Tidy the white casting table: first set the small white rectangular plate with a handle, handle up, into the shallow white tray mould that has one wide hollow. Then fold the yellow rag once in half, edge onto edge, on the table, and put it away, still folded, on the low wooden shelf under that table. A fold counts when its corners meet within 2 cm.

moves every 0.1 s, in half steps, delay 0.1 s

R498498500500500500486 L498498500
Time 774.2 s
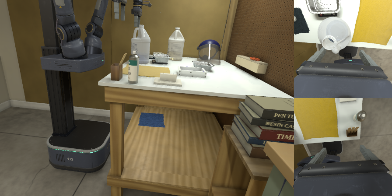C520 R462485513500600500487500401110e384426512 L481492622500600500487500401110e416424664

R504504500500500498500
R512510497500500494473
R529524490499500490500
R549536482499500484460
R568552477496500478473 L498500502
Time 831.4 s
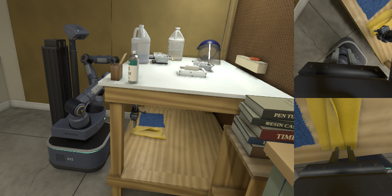C520 R485702614500600500480500402026e426593606 L432623665500600500561500420026e360571695

hold
R502500500500500500512
R504502504500500500525
R506506506498500500500
R507510510498500500533
R509512513498502500500
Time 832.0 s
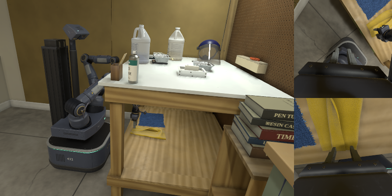C520 R486703615500600499480499402059e426595607 L432623665500600500561500420026e360571695

R511514515498502500517
R513514515498502500500
R513514515
R513516513
R511518511498500500500
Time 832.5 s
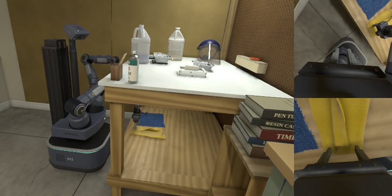C520 R490707619500600498479498402076e429601609 L432623665500600500561500420026e360571695

R507522510
R504522506
R502524502
R500520500
R500516500
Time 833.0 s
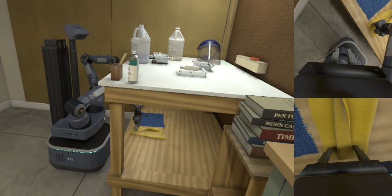C520 R491713620499600496479496402076e431606609 L432623665500600500561500420026e360571695

R500508500
hold
hold
R500498500
hold
hold
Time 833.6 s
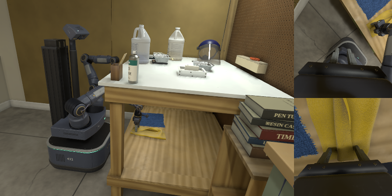C520 R491714620499600497479497402076e431607609 L432623665500600500561500420026e360571695

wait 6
R500500500500500500504
R500504498
R498506498500502500508
R498504496
R498504496500500500505
R498504494500500500500
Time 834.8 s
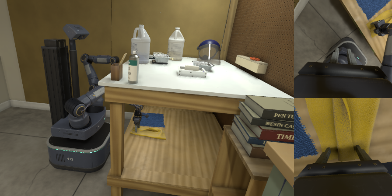C520 R491714620499600497478496402087e431607609 L432623665500600500561500420026e360571695

R498504494500500500504
R497504492
hold
R495506492
R495506492
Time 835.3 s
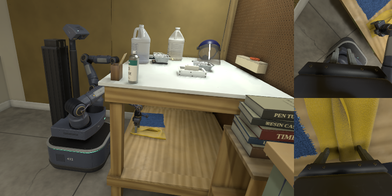C520 R491714619500600497478497402091e431606609 L432623665500600500561500420026e360571695

R495504492
R498502494500502500503
R498496494
R498486496498500500490
R496476496498500500490
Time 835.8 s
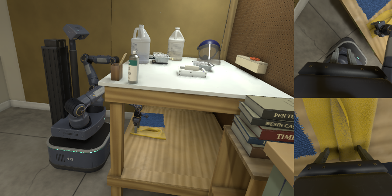C520 R490714618500600497478497403094e431605609 L432623665500600500561500420026e360571695

R496470494500500500490
R491472491502500500467
R487480487502500500460
R483488485502500500460
R481492483502500500460
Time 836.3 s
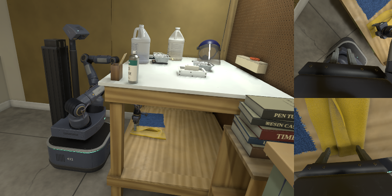C520 R488708616500600498478498403074e429599607 L432623665500600500561500420026e360571695

R481494483502500500460
R483496485502500500473
R485496487502500500500
R487496489502500500500
R491496491
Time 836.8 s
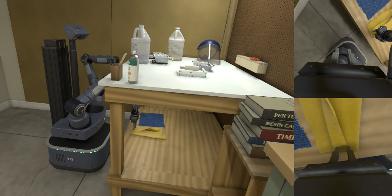C520 R484707612500600499478499402026e427594606 L432623665500600500561500420026e360571695

R496498494
R498498498
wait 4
R500500498
hold
hold
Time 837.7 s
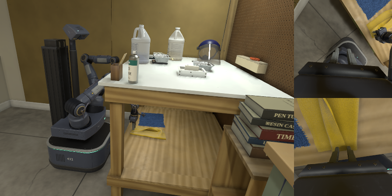C520 R483707611500600500478500402026e427593606 L432623665500600500561500420026e360571695

hold
R500502500
R500506500502498500500
R502514500
R502518498500496498500
R500522498500496498500
R500522498500496500500
